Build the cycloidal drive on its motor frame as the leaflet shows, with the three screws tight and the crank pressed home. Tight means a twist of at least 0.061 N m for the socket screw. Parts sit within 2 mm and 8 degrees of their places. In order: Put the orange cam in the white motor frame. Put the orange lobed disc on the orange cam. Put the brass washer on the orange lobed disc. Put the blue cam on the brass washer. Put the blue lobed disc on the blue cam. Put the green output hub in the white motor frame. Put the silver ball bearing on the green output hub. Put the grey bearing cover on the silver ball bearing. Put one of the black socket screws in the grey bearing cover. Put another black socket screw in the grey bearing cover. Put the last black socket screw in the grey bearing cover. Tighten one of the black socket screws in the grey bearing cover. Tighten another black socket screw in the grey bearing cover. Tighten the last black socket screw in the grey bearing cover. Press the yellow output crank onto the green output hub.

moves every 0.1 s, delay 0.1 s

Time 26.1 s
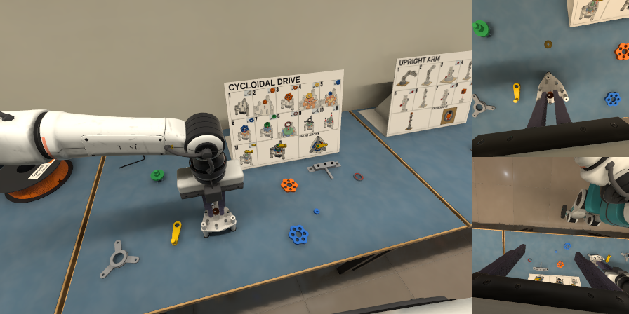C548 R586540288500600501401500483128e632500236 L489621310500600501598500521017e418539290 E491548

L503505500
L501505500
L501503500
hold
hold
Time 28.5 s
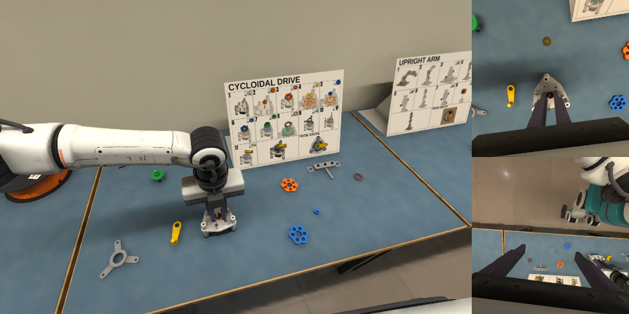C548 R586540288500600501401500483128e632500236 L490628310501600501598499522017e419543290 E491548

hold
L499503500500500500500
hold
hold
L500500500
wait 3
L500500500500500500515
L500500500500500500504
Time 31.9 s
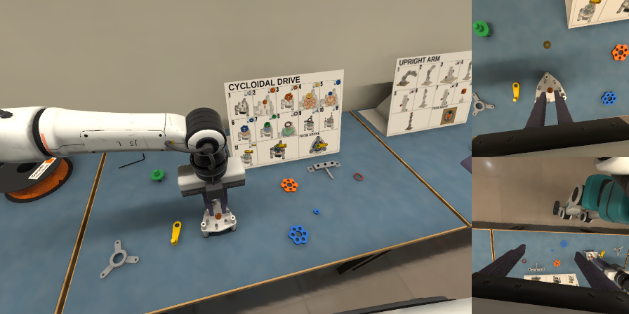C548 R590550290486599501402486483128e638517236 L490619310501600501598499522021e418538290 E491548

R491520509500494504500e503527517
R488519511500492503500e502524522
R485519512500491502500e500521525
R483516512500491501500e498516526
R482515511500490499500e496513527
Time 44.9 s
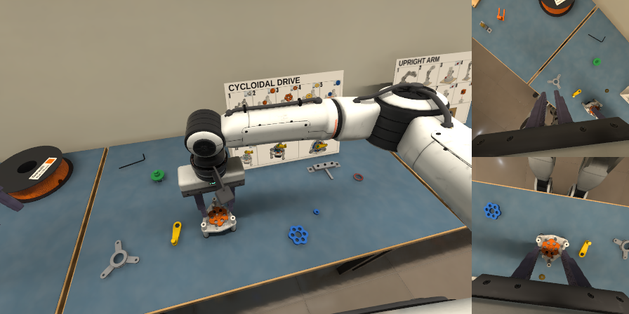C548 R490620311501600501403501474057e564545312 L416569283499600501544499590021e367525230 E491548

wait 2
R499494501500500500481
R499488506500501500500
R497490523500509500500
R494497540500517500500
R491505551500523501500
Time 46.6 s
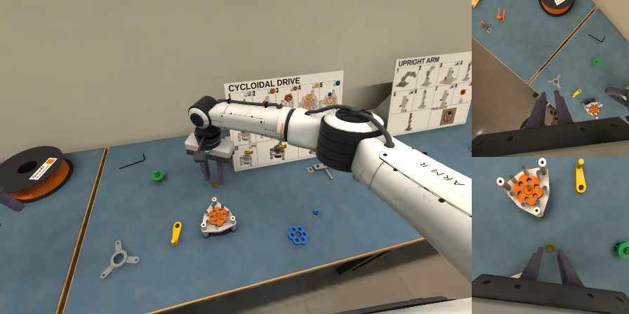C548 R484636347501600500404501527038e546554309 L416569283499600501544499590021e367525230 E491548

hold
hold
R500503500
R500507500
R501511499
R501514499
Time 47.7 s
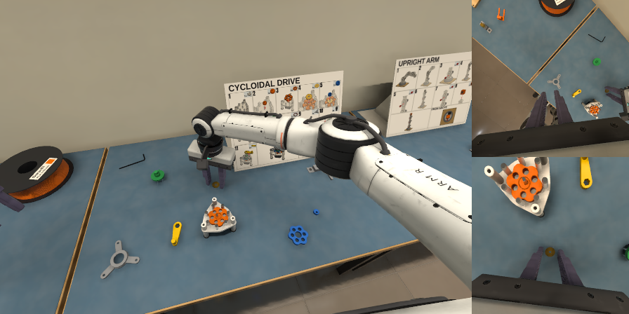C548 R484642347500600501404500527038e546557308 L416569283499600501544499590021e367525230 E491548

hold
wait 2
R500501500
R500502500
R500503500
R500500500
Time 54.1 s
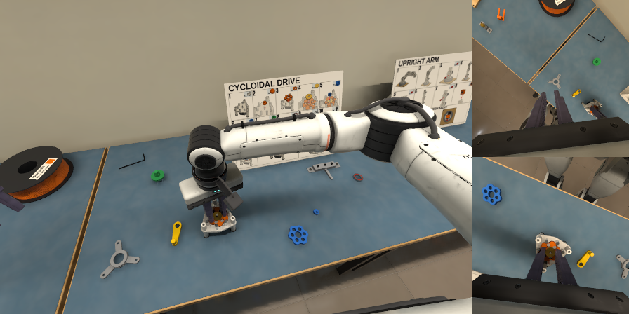C548 R489628311500600502411501454025e563551312 L416569283499600501544499590021e367525230 E491548

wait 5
R500500500500500500515
R500500500500500500504
hold
hold
hold
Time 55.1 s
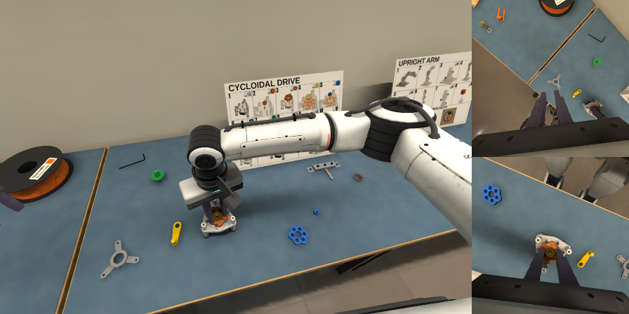C548 R489628311500600501411501454029e563551311 L416569283499600501544499590021e367525230 E491548

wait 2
R500496500
R500492500
R499487500
R499484499
R500486499
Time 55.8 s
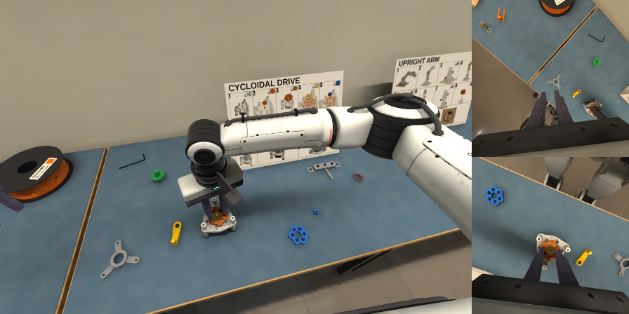C548 R489624311500600502411501454029e563549312 L416569283499600501544499590021e367525230 E491548

R501491500
hold
hold
hold
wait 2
R501494501
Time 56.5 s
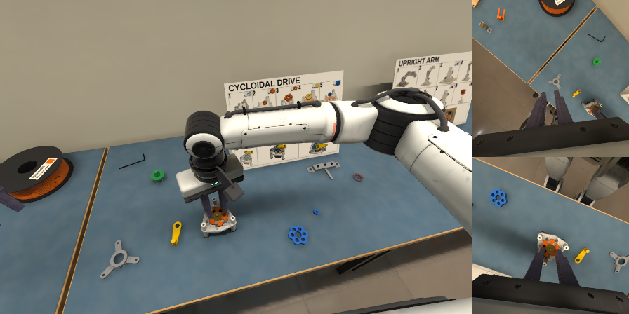C548 R489621311500600501411500454029e563547312 L416569283499600501544499590021e367525230 E491548

R505489502500499500500
R519490504500493500500
R535495505500487500500
R548502507500482500500
R554508508500478500500e551496489
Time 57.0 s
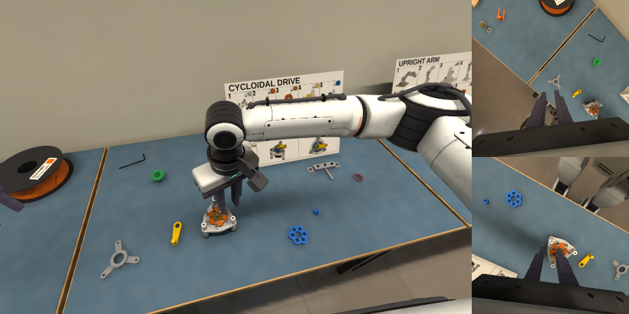C548 R500617313499600502418500442029e572545312 L416569283499600501544499590021e367525230 E491548

R556511507499478499500
R556511507499478499500
R556512506500478499500
R555510506500479499500
R556509507500479499500
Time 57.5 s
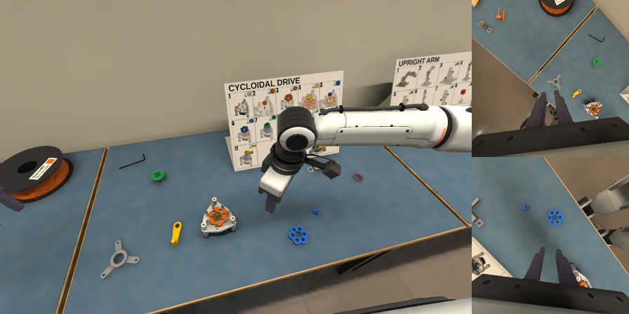C548 R530623318499600501449501414029e600544302 L416569283499600501544499590021e367525230 E491548

R556509508500478500500e538493470
R554510508500477500500
R549512507500477499500
R539515506500484499500
R527517505500493499500
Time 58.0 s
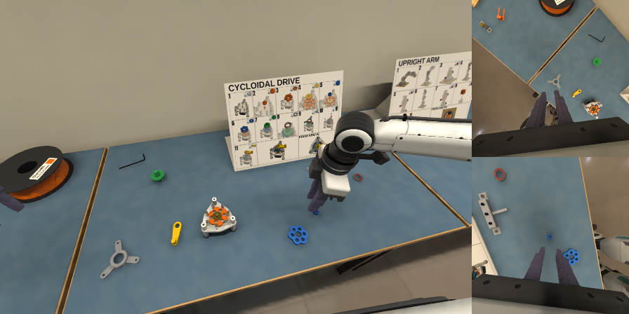C548 R558629322499600501487500401029e620542286 L416569283499600501544499590021e367525230 E491548

R514515503500498499500
R504511501
hold
hold
hold
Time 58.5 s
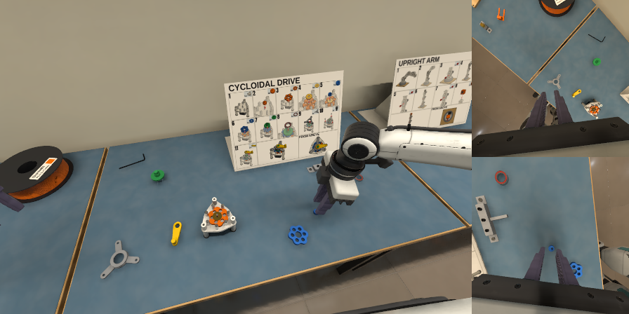C548 R563634323499600500490500400029e623544283 L416569283499600501544499590021e367525230 E491548

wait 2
R500502500500493500500
R500505500500485500500
R500507499500475500500
R500509498500468500500
R500512498500470500500e498500502
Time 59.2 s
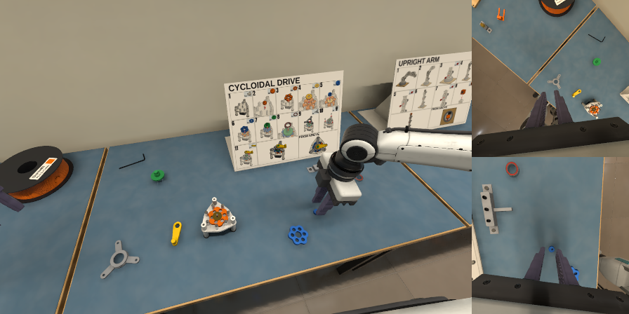C548 R563636323500600500512500401029e622544283 L416569283499600501544499590021e367525230 E491548

R501514499500476500500
R500512500500486501500
R501509500
R500504500
R500501499500500500500
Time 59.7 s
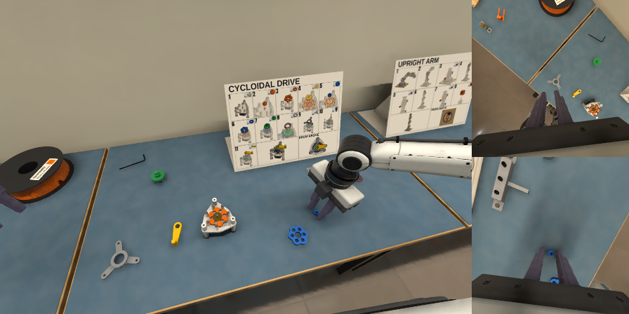C548 R563643322499600500546500411029e621546284 L416570283499600501544499590021e367525230 E491548

hold
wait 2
R500500500500500500496
hold
hold
R500500500500500500496
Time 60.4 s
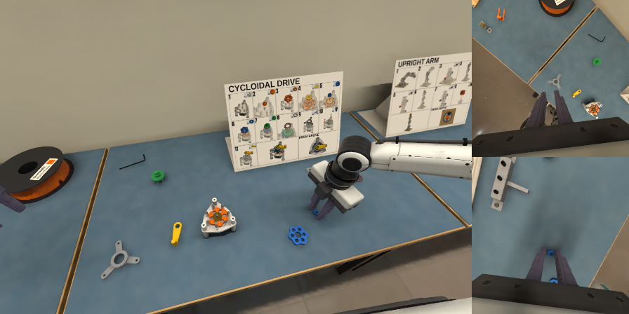C548 R563643322499600500547500411025e621546284 L416570283499600501544499590021e367525230 E491548

hold
R500500500500500500496
hold
R500500500500500500496
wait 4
R500496500
R499491500
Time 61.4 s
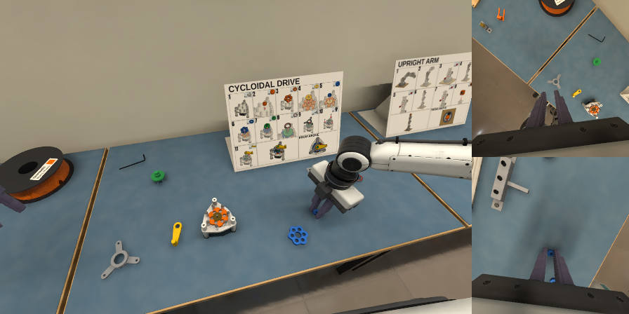C548 R563643322499600500547500412017e621546284 L416570283499600501544499590021e367525230 E491548

R500485500
R500481501
R500484501
R500491500
R501496500
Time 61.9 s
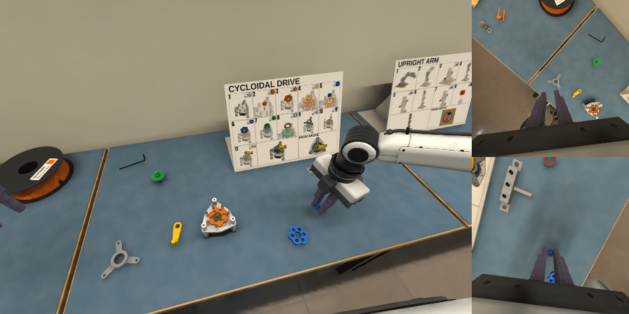C548 R563636322499600500547500412017e623544283 L416570283499600501544499590021e367525230 E491548

hold
hold
hold
hold
R497494500
R493487499500499500500
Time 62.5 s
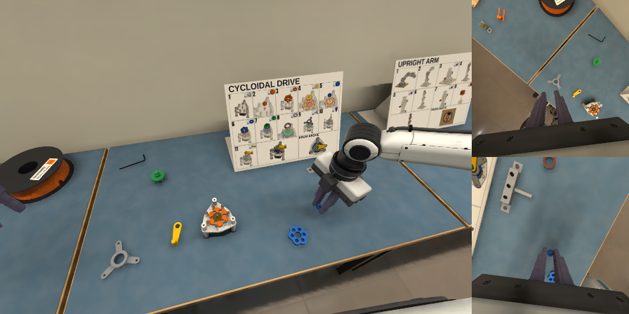C548 R564635322499600500547500412017e623543283 L416570283499600501544499590021e367525230 E491548

R482485498500491500500
R469487496500481500500
R457489495500471500500e475496528
R448490493500463500500
R443490493500461500500
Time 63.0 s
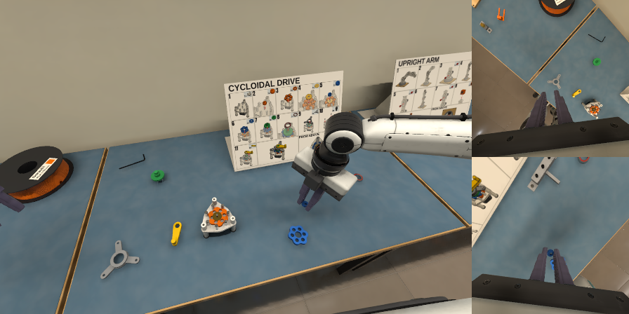C548 R550627321499600500568501427017e617541290 L416569283499600501544499590021e367525230 E491548

R441490493500461500500
R441490492500462501500
R441491490500462501500
R441491491500462501500e447496522
R442492492500462500500e445495518
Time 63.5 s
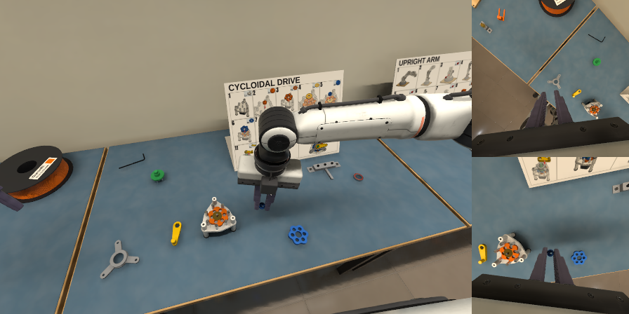C548 R515621315500600499600500499017e592541307 L416568283499600501544500590021e367525230 E491548

R447494493500462501500e449497512
R453497494500464501500
R463501495500474501500
R473505495500485501500
R485508498501493501500
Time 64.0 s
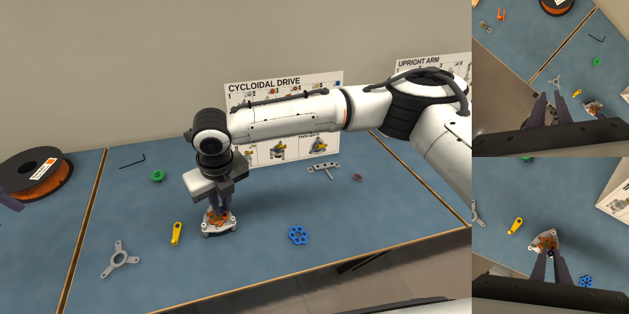C548 R491620312501600499584500554017e566540313 L416569283499600501544499590021e367525230 E491548

R495509499
R499506500500500501500
hold
hold
hold
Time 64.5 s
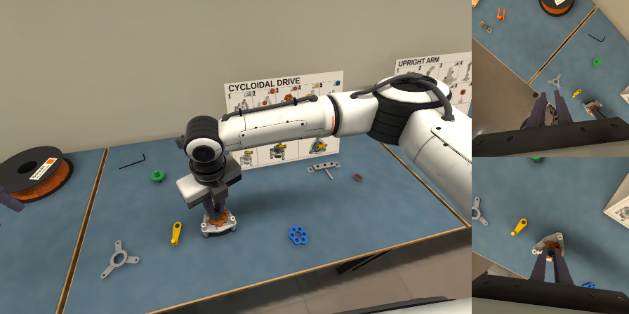C548 R487623311500600499581501559017e562542313 L416569283499600501544499590021e367525230 E491548

hold
R500502501500498500500
R500504501500497500500
R500505501500497500500
R499504501
hold
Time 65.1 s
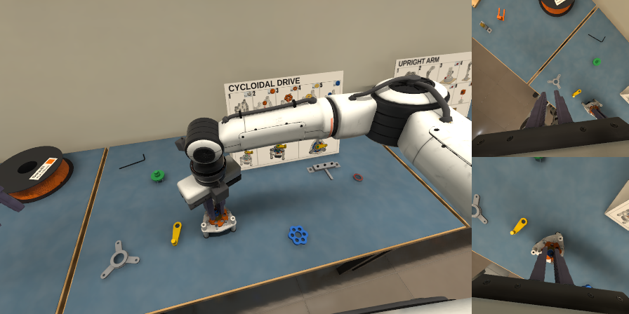C548 R487624311500600499578501562017e562543313 L416569283499600501544499590021e367525230 E491548

hold
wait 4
R501500499500502499500
R501501499
R500502499
R500503500
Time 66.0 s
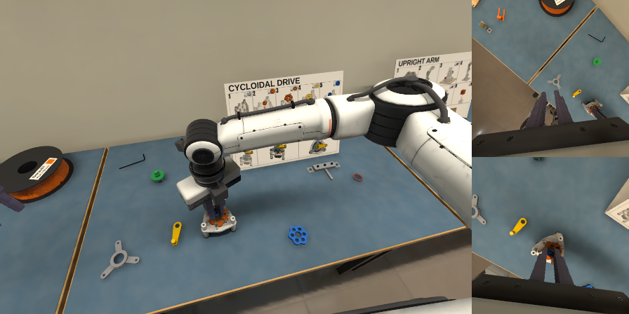C548 R487625311501600499579500561017e561543313 L416569283499600501544499590021e367525230 E491548

R500504500
R500504500
R500504500
R499504500
R499505500
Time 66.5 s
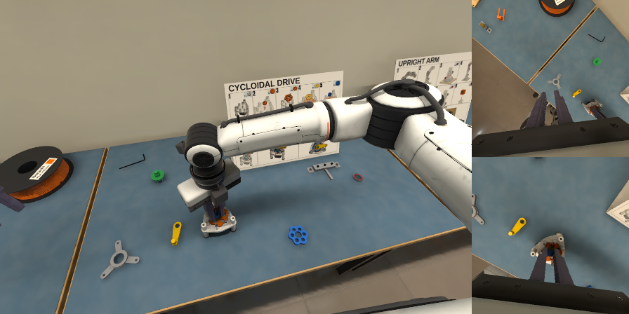C548 R487627311501600499579500561017e561544312 L416569283499600501544499590021e367525230 E491548

R499504500
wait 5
R500500500
hold
hold
hold
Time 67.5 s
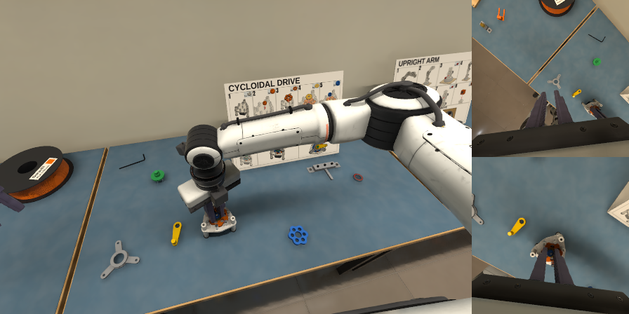C548 R487628311501600499579500561017e561545312 L416569283499600501544499590021e367525230 E491548

R500500500500500500514
R500500500500500500504
R499499500
R499496500
R499491500500500501496
R500486500
R500484500
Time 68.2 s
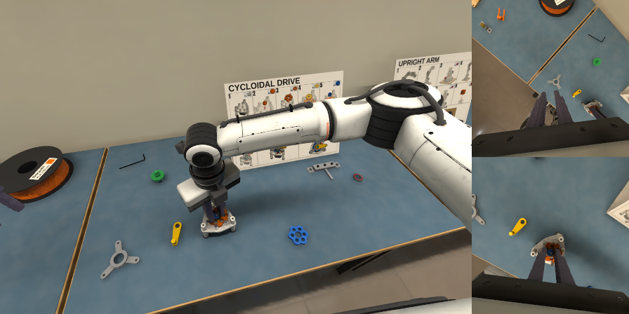C548 R487626311500600499579500561021e561544313 L416569283499600501544499590021e367525230 E491548

R500487499
R500492500
R500497500500500500496
hold
hold
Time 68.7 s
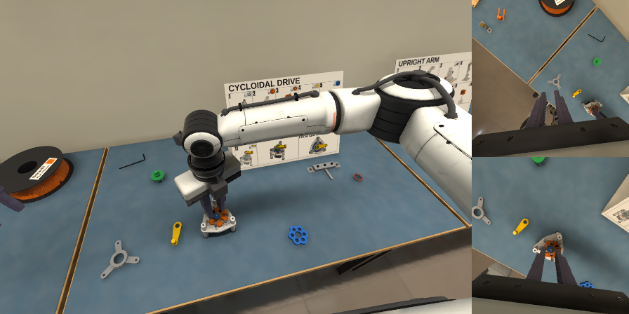C548 R487620311500600499579500561024e562541313 L416569283499600501544499590021e367525230 E491548

R500500500500500500506
hold
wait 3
R502493500500500500540
R508488499500502500540
R524491498500512500540
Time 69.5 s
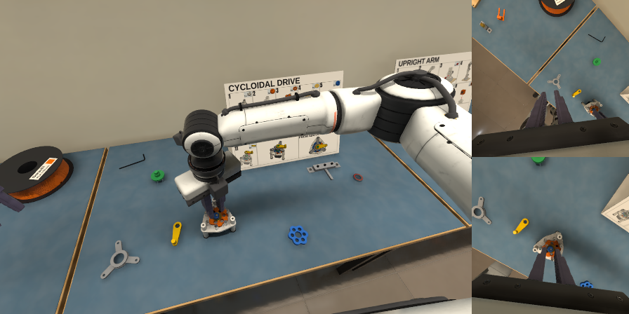C548 R487620311500600499579500561020e563541313 L416569283499600501544499590021e367525230 E491548

R542499496500522499540
R555507494500529499540e552500492
R561513491499532500523e558502486
R561514490499533500500
R560515490499533500500
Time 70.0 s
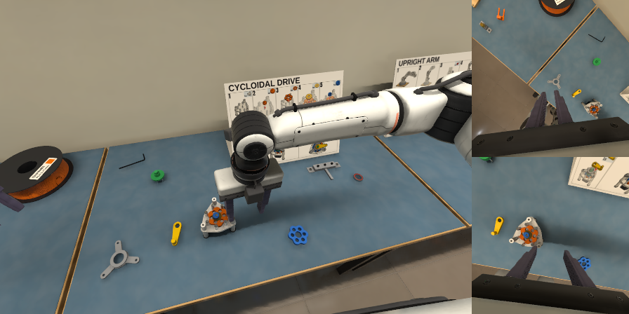C548 R510619309500600500597500523068e585539309 L416569283499600501544499590021e367525230 E491548

R559516491500533499500
R557517491500533499500
R546518494500525499500
R533518496499514499500
R518516498499506499500
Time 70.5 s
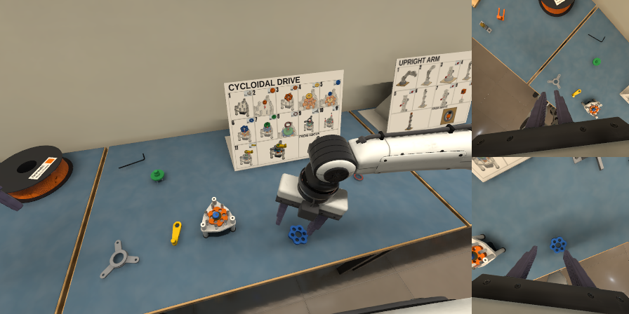C548 R541628305499600500594501466068e614543293 L416568283499600501544499590021e367525230 E491548

R507513500
R501508500
hold
hold
hold
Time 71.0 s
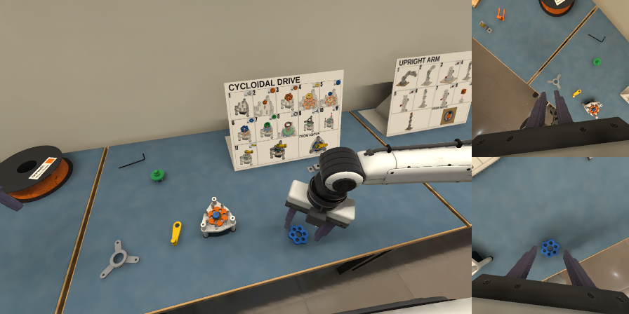C548 R546633304500600499592500461068e617545290 L416568283499600501544499590021e367525230 E491548

hold
R500504500
R500508501
R500513501e497502502
R500516501
R500513501
R500508500
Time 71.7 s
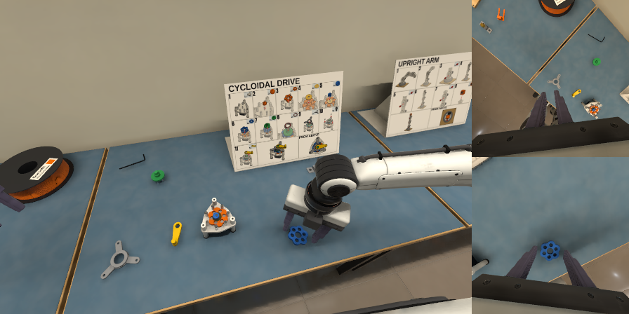C548 R546640304500600499592500461068e615547291 L416569283499600501544499590021e367525230 E491548

R500503500
hold
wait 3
R500500500500500500460
R500500500500500500460
R500500500500500500460
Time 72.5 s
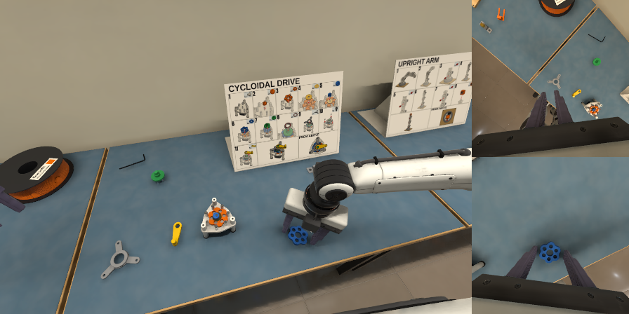C548 R546642304500600499592500461068e615548291 L416569283499600501544499590021e367525230 E491548

hold
R500500500500500500460
R500500500500500500490
R500500500500500500490
R500500500500500500490
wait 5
R500494501
R499485501
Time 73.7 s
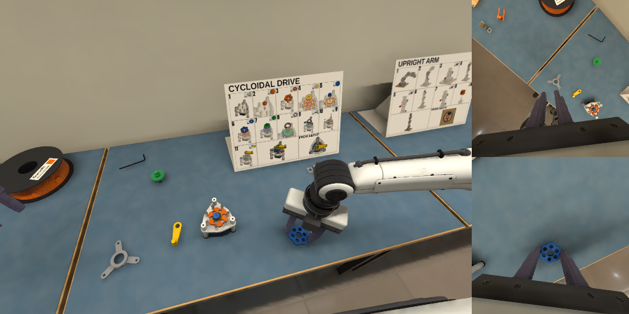C548 R546642304500600499592500461051e615548291 L416569283499600501544499590021e367525230 E491548

R495472501
R487462501
R471463503500498500500
R456470505500497500500e463490531
R447480508500496500500e451493535
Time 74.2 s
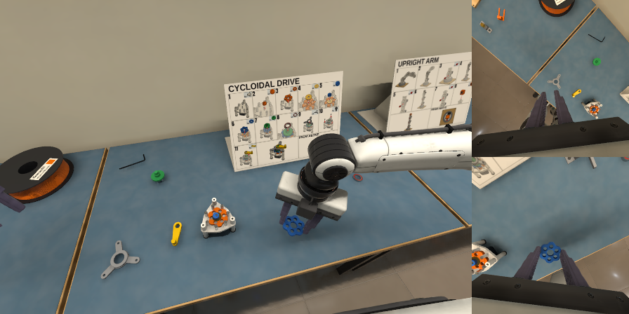C548 R537625305499600500593500463051e612543294 L416569283499600501544499590021e367525230 E491548

R442486509500496500500
R441490509500496500500
R441492509500496501500
R443495508500496501500
R447497506500496501500
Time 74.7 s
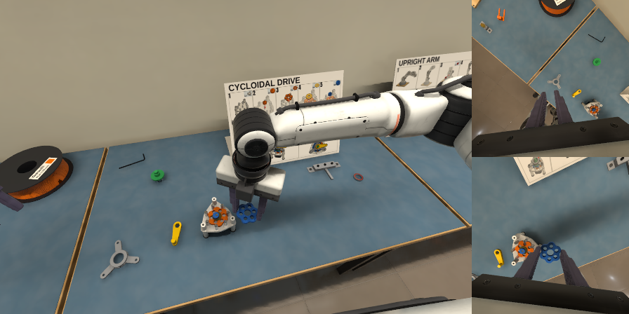C548 R505618310500600499595499470051e583541310 L416569283499600501544500590021e367525230 E491548

R456502506501497501500e459500505
R467506505501498501500
R482509503
R494510500
R499507500
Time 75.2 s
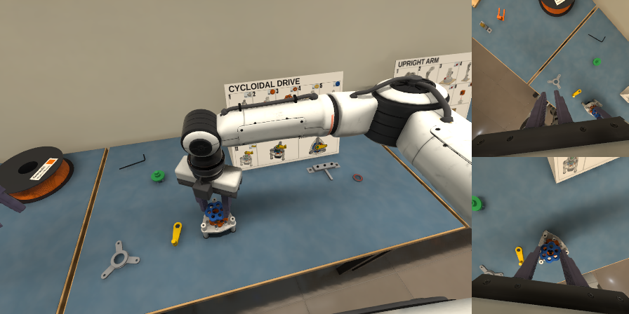C548 R488621312500600499596499474051e562543313 L416570283499600501544499590021e367525230 E491548

hold
R500500500
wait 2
R501502500
R501504500
R501505500
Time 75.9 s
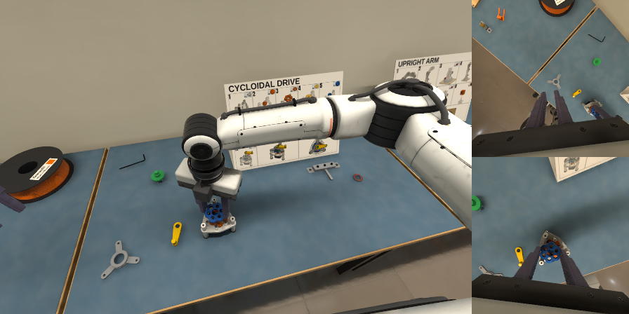C548 R487622312500600499596500473051e562544312 L416569283499600501544499590021e367525230 E491548

R500504500
hold
R500501500
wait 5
R500501500
R500502500
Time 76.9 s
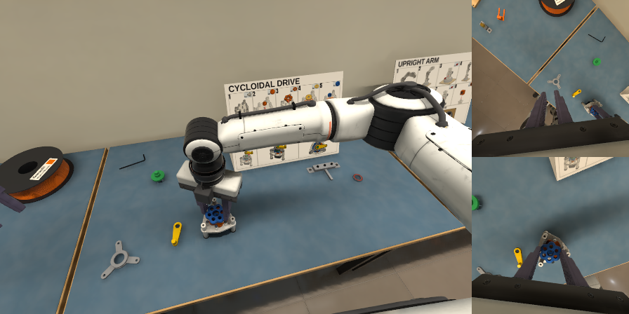C548 R488624312500600499596500473051e562545312 L416569283499600501544499590021e367525230 E491548

R500502500
R500503500
R500503500
R500503500
R500503501
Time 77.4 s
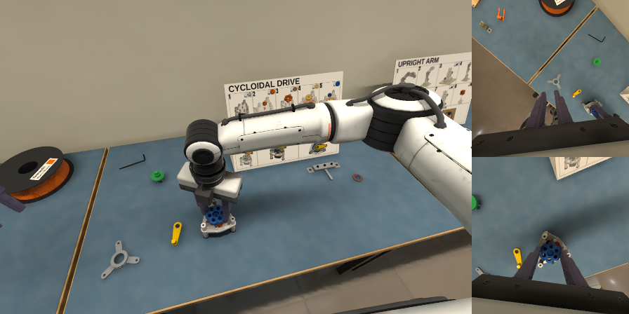C548 R488625312500600499596500474051e562546312 L416569283499600501544499590021e367525230 E491548

R500503501
R500500500
hold
hold
hold
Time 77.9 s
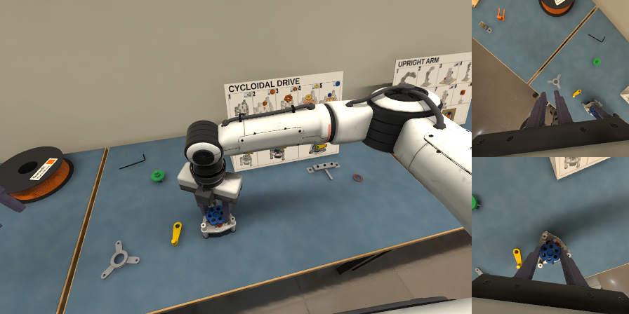C548 R488626312500600499596500474051e562546312 L416570283499600501544499590021e367525230 E491548

hold
hold
R500500500500500500515
R500500500500500500506
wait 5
R500496500
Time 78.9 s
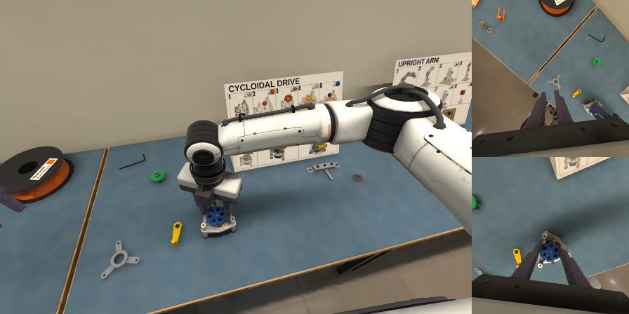C548 R488626312500600499596500473057e562546312 L416569283499600501544499590021e367525230 E491548

R500491500
R500489500
R500491500
R500494500
hold
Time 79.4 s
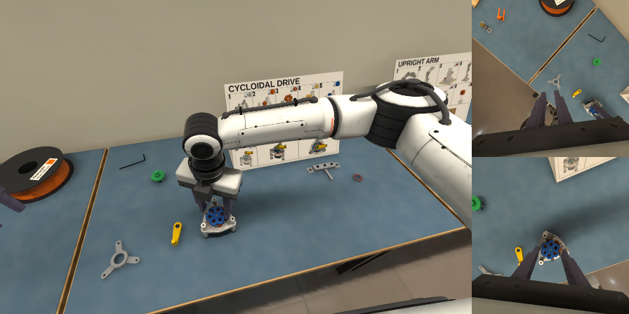C548 R488621312500600499596500473057e562544313 L416569283499600501544499590021e367525230 E491548

hold
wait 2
R500494500 L501494502500500500507
R503487500500501500500 L502491506
R515479500500503500500 L505501519500497500500
R529473498500505500500 L509514533500493500500
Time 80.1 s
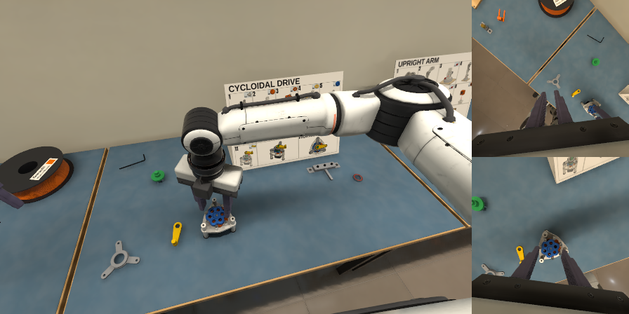C548 R488619312500600499596500473057e563542313 L416568284499600501544499590021e368524231 E491548

R540469498500507500500 L512526541500491500500
R547469497499509500500 L513533544500491500500
R550470497499510500500e548482488 L512536544501491500500
R552472497499510499500e549482483 L512536544501491500500
R552473497499509499500e549485479 L512536544501491500500e518508534
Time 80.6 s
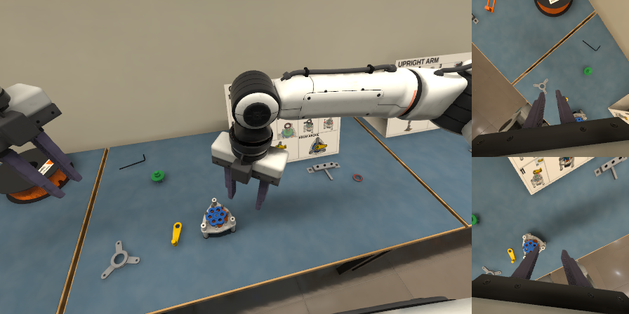C548 R509603311499600500592501460057e585535309 L422582306499600500530501595028e373525249 E491548

R552473497499509499500 L512537544501491500500
R551471498499509499500 L512536545502491500500
R551474496499509499500 L511538544502492500500
R551474496499509499500 L511537546502492500500
R551473496499509499500 L512537545501491500500
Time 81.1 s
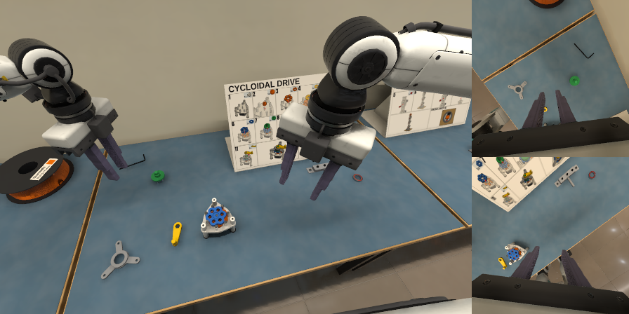C548 R537587309499600500583501445057e611528295 L428601330499600500514500599028e385531268 E491548

R549474498499509499500 L511536542501490501500
R546475499500508499500 L510535538501491501500
R539479499500507499500 L507532529502494500500
R530485498499506499500 L505528520
R520490499 L502520511
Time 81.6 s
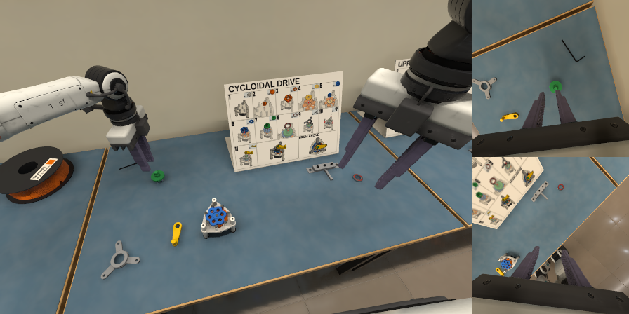C548 R562574308499600500574501432057e628527276 L433620350499600499499501600028e403541283 E491548

R512493499500502500500 L500513505
R505496499
hold
R500500501 L500500500
hold
